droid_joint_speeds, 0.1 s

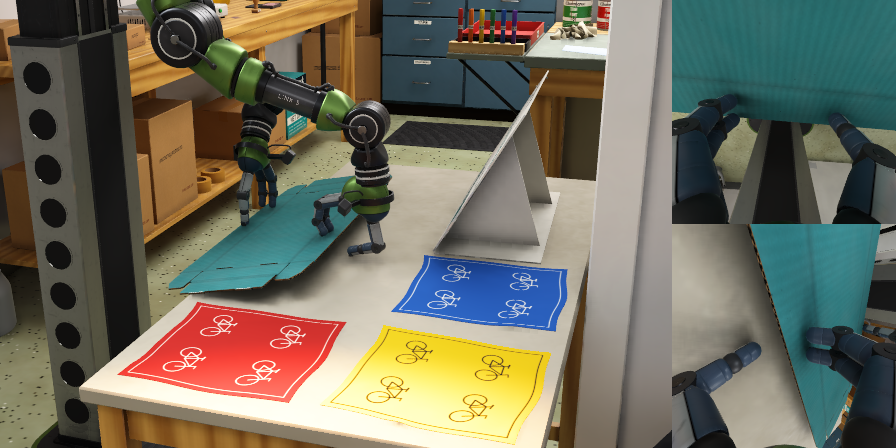R joints -7 22 50 -2 -65 -163, 503 -152 21, -54 9 -84, -83 14 54, 44, tips 0 -32 129, 12 29 130, -12 29 130. L joints -35 -19 94 39 -55 109, 272 17 10, 0 0 -100, 2 -100 0, 100, tips 0 60 145, 12 -58 146, -12 -58 146. Torso joints 785. Base. Camera 1026 -1644 621, -31 89 -34, 95 33 -1

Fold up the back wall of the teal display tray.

[-0.02, -0.13, 0.21, 0.00, -0.08, 0.02, 0.65, 0.000, 0.000, 0.000, 0.000, 0.000, 0.000, 0.000, 0.000, 0.000, 0.00, 0.00, 0.00, 0.00, 0.00, 0.00, 0.20, 0.000, 0.000, 0.000, 0.000, 0.000, 0.000, 0.000, 0.000, 0.000, 0.000, 0.000, 0.000, 0.00]
